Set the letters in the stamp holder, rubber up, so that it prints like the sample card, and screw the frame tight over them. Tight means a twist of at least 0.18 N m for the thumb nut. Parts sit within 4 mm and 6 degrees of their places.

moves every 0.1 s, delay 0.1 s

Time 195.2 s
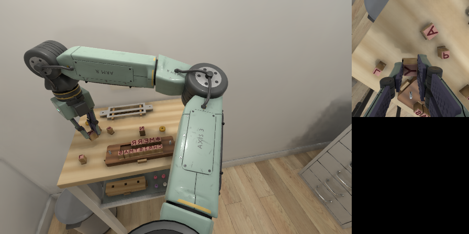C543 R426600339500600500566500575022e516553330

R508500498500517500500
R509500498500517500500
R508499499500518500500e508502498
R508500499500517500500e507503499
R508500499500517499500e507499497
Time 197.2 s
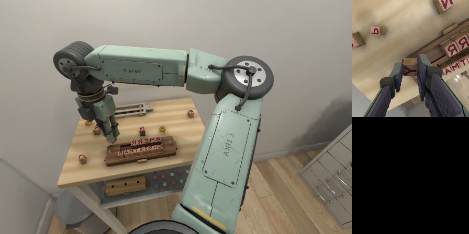C543 R444600336500600500590500456022e533546321

R508501499500517500500e507507499
R508500498500517499500
R508499498500517500500
R508500499500517500500
R508500499499517500500
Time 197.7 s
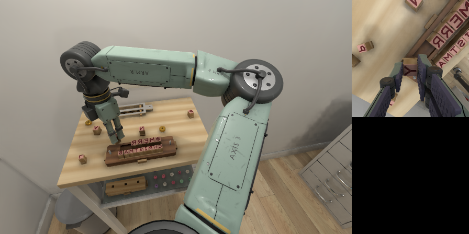C543 R449600335500600500568500427022e537546318

R507499499499517500500e506504498
R508499499500517500500e507512501
R508500499500517500500e507507499
R508500499500517499500
R508500499500517500500
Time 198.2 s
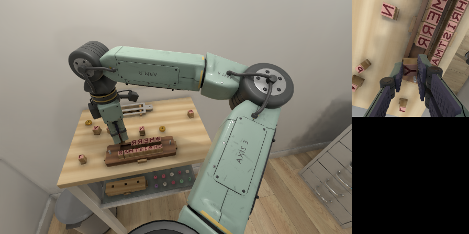C543 R452599334499600500545500410022e541547317

R508500499500516500500
R507502499500515500500
R505506498500510500500
R503510498500505500500
R501511498
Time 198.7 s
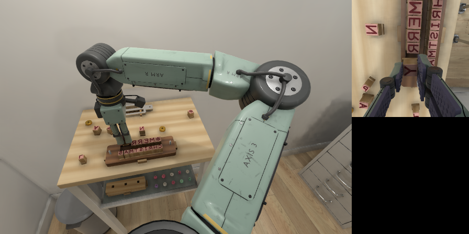C543 R456601334500600500521500402022e544545314

R501510499
R501508499
R501505499
R500502500
hold
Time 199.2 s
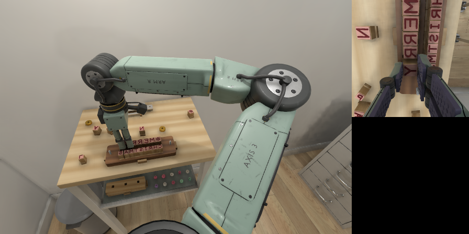C543 R456605333500600500520500402022e545546314

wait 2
R500500500
hold
R500501500
R500502500
R500502500
R500502500
R500502500
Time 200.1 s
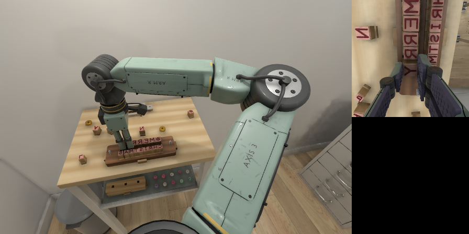C543 R456606333500600500520500402022e545547314

R500502500
R500502500
hold
R501501501
R502500501
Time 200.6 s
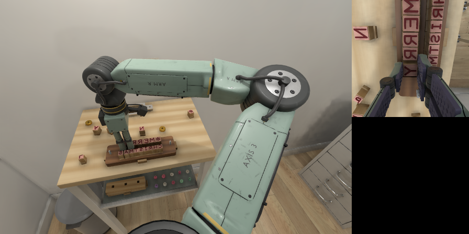C543 R456607333500600500520500402022e545547314

R503500501
hold
R502500501
hold
hold
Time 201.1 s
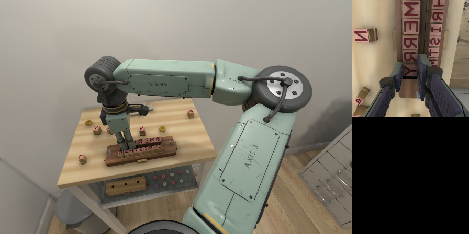C543 R458607334500600500520500402022e546547313

hold
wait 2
R500501500500500500515
R500501500500500500503
R500500500
hold
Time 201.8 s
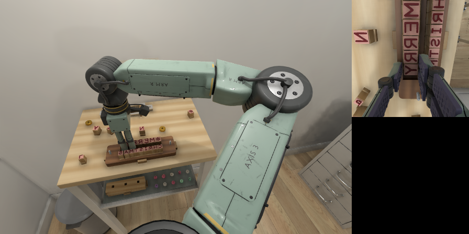C543 R458607334499600500520500402025e546547313

hold
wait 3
R500497500
R501494501
R506491505e504502498
R512491511500499500504
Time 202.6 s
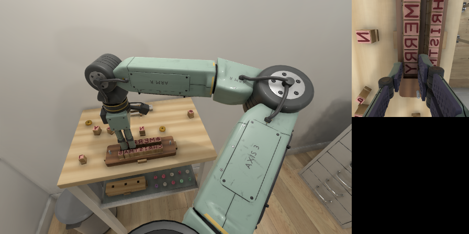C543 R459605334499600500520500402025e547547313

R520495517500498500500
R526498521500498500500
R529499522500497500500
R530499523
R530499524500498499500
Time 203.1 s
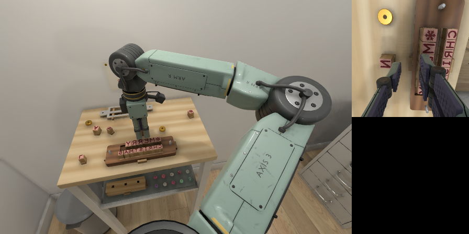C543 R472603345499600500524500403029e554551308

R530499524500497499500
R530499524501497500500
R529500523501497500500e509509494
R529501524e507509496
R529501524500498499500e506507496
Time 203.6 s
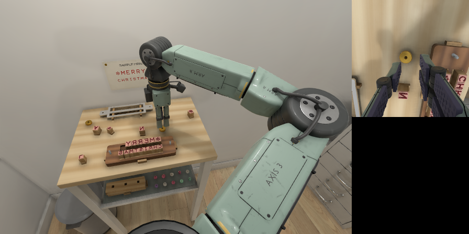C543 R490603359499600499529500404029e560555304

R530501524500497499500
R530501524501497499505
R529501524501497500500
R529501524501497500500
R529502524
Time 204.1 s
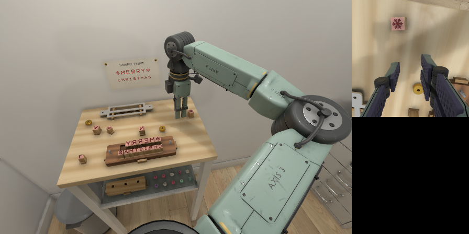C543 R504603371499600500535500406034e562557303

R528503521500498499497
R522505517500498499500
R515507512
R507506506501499500500
R502505501
